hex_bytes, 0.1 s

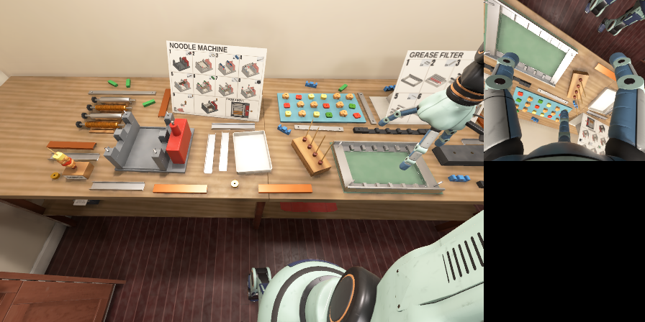R 441 418 326, 0 100 0, -100 0 0, 142, tips 0 -82 147, 71 41 147, -71 41 147. Base. Head 0 57. Camera 696, 0 84 54, 100 0 0

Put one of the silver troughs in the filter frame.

8008008008008008000008008008008008008008008008008CD8A37F1800800
